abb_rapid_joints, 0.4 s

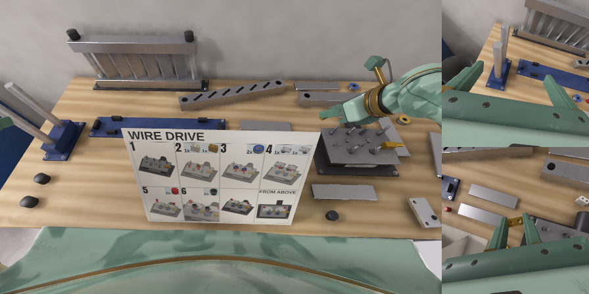R joints 44 71 -47 120 84 -69 -145, 483 -299 175, 49 27 -83, 49 -87 0, 27. L joints 48 127 -79 128 -33 -8 -44, 347 544 261, 82 7 -57, 8 -100 0, 110. Torso joints 354. Base. Camera 127 2 573, 50 2 -87, 3 -100 0
T_ROB_R: MoveAbsJ [44.4,70.7,-46.9,119.7,83.7,-69.1,-145.2], vmax, fine, tool0;
T_ROB_R: g_MoveTo 27.0;
T_ROB_L: MoveAbsJ [48.2,127.2,-79.1,128.1,-33.2,-7.9,-43.6], vmax, fine, tool0;
T_ROB_L: g_MoveTo 110.0;
Set_torso [353.6];
Set_base [0.0,0.0,0.0];

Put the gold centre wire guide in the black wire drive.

T_ROB_R: MoveAbsJ [37.1,82.7,-46.1,120.6,77.1,-57.9,-137.3], vmax, fine, tool0;
T_ROB_R: g_MoveTo 17.1;
T_ROB_L: MoveAbsJ [48.2,127.2,-79.1,128.0,-33.2,-7.9,-43.6], vmax, fine, tool0;
Set_base [-0.1,0.0,0.0];
